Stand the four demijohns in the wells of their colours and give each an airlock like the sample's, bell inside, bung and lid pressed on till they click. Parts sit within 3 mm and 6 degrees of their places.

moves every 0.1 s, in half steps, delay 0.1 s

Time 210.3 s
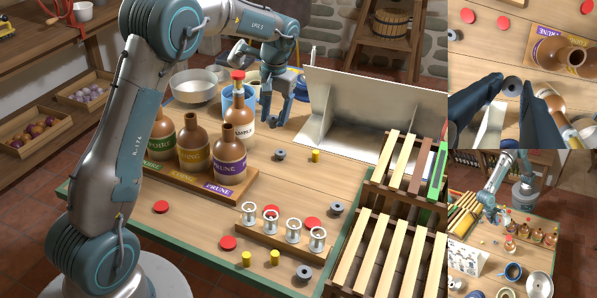C538 R525658482492600506418490556035e470560408

R403458496
R409464498
R429478498
R451490497
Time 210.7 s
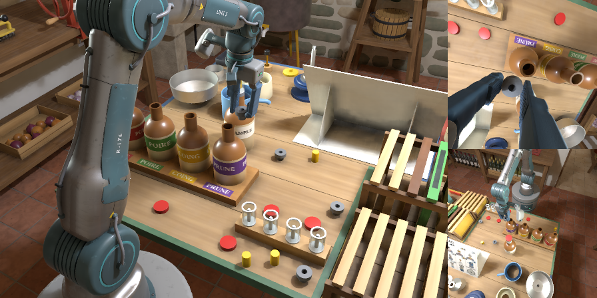C538 R502649481492600506418490556035e458553401

R476498499
hold
R498496498
hold
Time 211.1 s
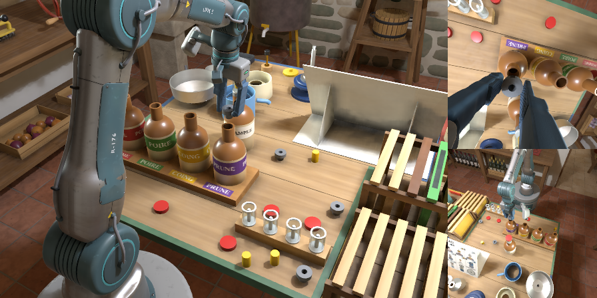C538 R495648481492599506418490556035e455551400

R498498496
R495510492
R493520489
R493522489
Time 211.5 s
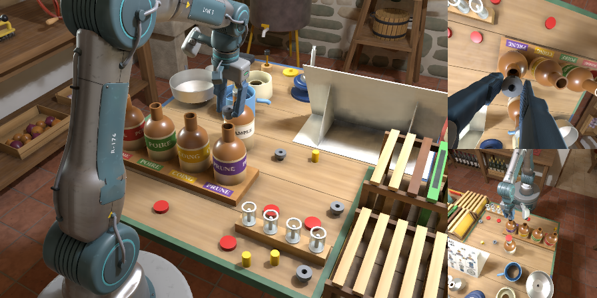C538 R495649480491599506418489556035e455551399

R495518492
R498516496
R498516496
R498516498
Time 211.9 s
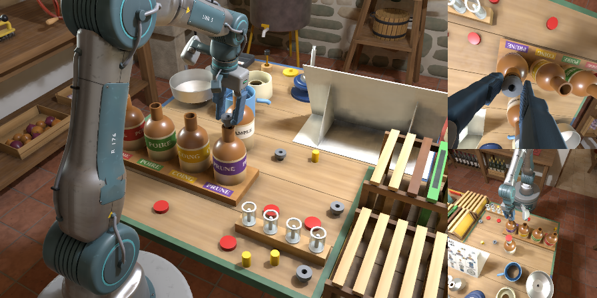C538 R494654479491599506418489556035e456551400

R498516498
R498516498
R498516498
hold
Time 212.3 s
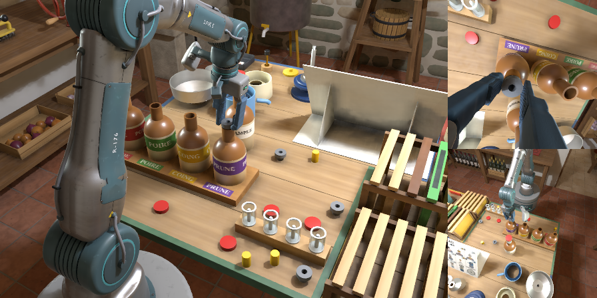C538 R494658479491599506418489556035e456552401

R498506496
hold
hold
R498498496
R498492496
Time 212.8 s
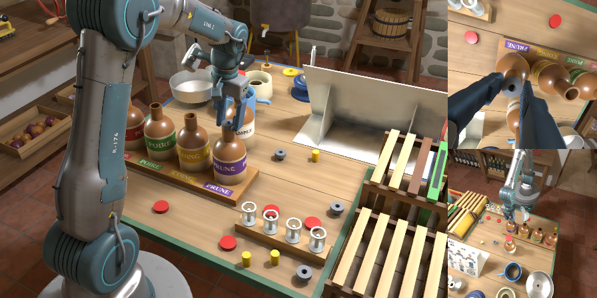C538 R494658479492599506418490556035e456552401

R498490496
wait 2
R498494498
R498496498500500500514
R498496498500500500513
hold
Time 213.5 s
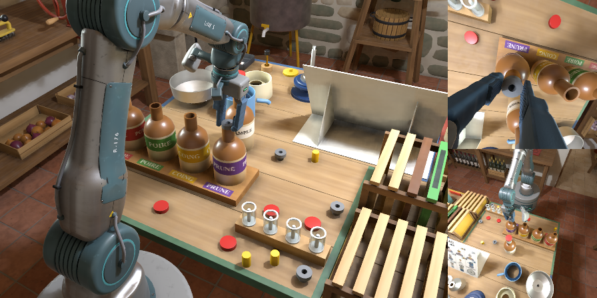C538 R494658479491599506418489556035e456552401

hold
hold
hold
hold
hold
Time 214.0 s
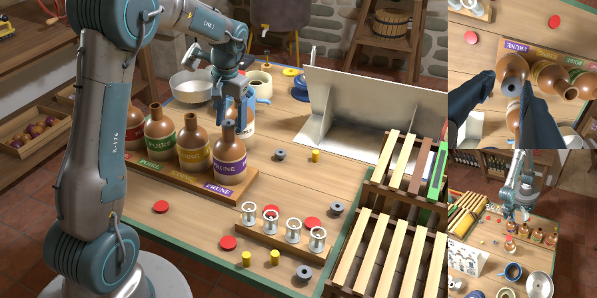C538 R494658479491599506418489556048e456552401

R498494498
R498480498
R498462498
R509450493500506500500
R529450485502514498500
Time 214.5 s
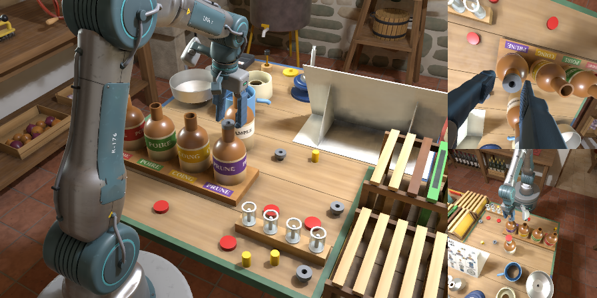C538 R494654479491599506418489556048e456551400

R554474474502518498500
R575502464502522498495
R584526461504526498500
R586538459504528496500
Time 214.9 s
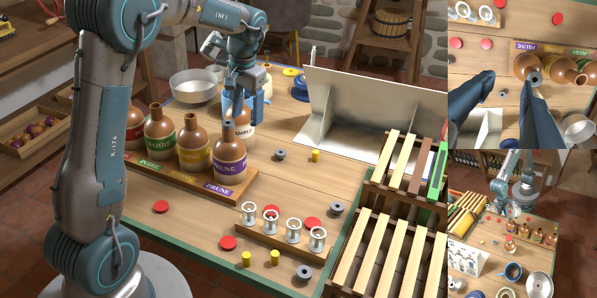C538 R508650473493599509427489568045e458551396

R584542459502528496500
R582546459502528496500
R582548459503530494500
R582546459503532494500
